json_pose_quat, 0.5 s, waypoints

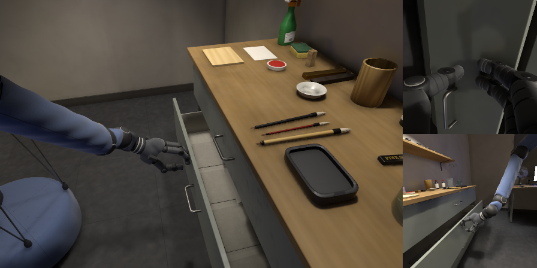R 824 -218 167, 78 -1 -63, 63 1 78, 19, tips 0 -22 177, 15 20 178, -15 20 178. Camera 738 -970 890, 17 77 -61, 97 -23 -2
{"arm": {"position": [0.824, -0.218, 0.167], "rotation": [0.308, 0.637, 0.639, 0.302], "gripper": 0.019, "thumb": [0.000, -0.022, 0.177], "index": [0.015, 0.020, 0.178], "middle": [-0.015, 0.020, 0.178]}}

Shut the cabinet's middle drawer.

{"arm": {"position": [0.902, -0.218, 0.171], "rotation": [0.322, 0.630, 0.631, 0.319], "gripper": 0.023, "index": [0.015, 0.024, 0.179], "middle": [-0.015, 0.024, 0.178]}}
